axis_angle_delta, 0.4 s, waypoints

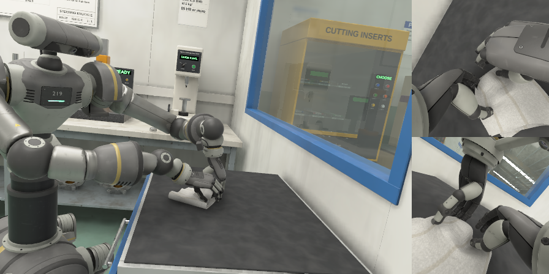R 627 293 27, 13 45 -89, 66 63 42, 22, tips 13 22 105, 18 57 105, 3 57 105, -11 57 102, -23 59 92. L 575 328 28, -42 -20 -89, -80 -39 46, 45, tips 13 -11 104, 18 -69 105, 4 -68 105, -10 -68 102, -23 -69 92. Camera 1139 -380 383, -63 75 -20, 75 65 12

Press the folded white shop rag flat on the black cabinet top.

right position: 0.5 -1.2 0.0; gripper: 2.3; thumb: 0.0 0.0 0.0; index: 0.0 0.0 0.0; middle: -0.1 0.0 0.0; ring: 0.0 0.0 0.0; little: 0.0 0.0 0.0
left position: -0.1 0.0 -0.4; rotation: -0.11 0.99 0.02 0.4; gripper: 4.9; thumb: 0.0 0.1 0.0; index: 0.0 -0.8 0.0; middle: 0.0 0.0 0.0; ring: 0.0 -0.1 -0.1; little: 0.0 0.1 0.0
